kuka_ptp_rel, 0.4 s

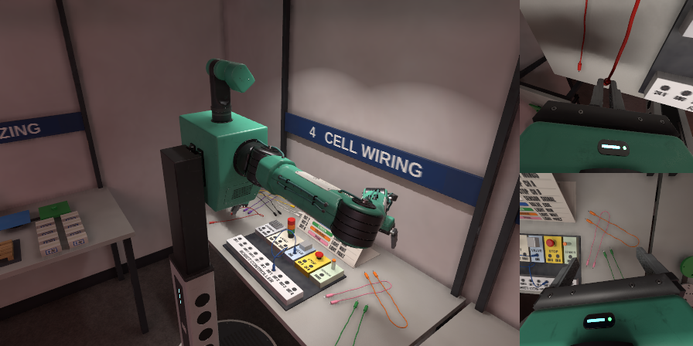R joints 72 95 -92 127 70 -54 25, 434 -456 337, 34 8 -94, 22 -98 0, 110. L joints 61 57 -118 122 59 -78 73, 262 325 126, -31 27 -91, -11 -96 -25, 11. Torso joints 880. Base. Camera -509 -1103 1089, 50 76 -42, 83 -55 -1

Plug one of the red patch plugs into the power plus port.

L: PTP_REL {A1 -2.41, A2 -3.98, A3 1.58, A4 9.48, A5 -28.59, A6 -5.56, A7 28.10}
L: GRIP(0.0)
